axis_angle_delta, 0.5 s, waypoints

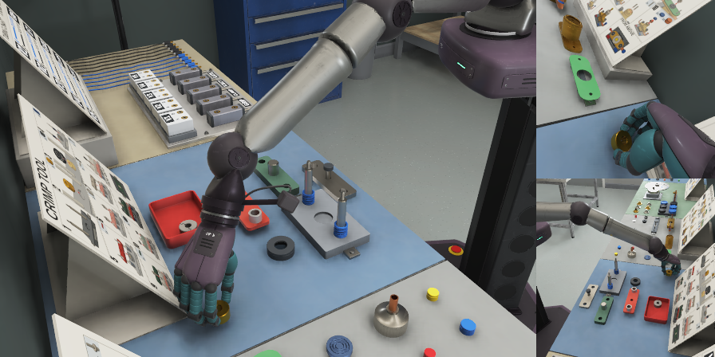R 652 480 811, 0 1 -100, 44 90 1, 29, tips 15 24 124, 21 68 125, 4 68 125, -13 62 122, -27 65 109. Camera 580 995 1401, -2 -83 -56, -100 5 -4

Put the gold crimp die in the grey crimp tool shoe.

position: -7.0 -7.7 2.7; rotation: -0.12 0.10 -0.99 2.3; gripper: 1.4; thumb: 0.1 1.4 -0.3; index: 0.0 -0.9 -0.2; middle: 0.0 -0.3 -0.1; ring: 0.0 0.0 0.0; little: 0.0 0.0 0.0
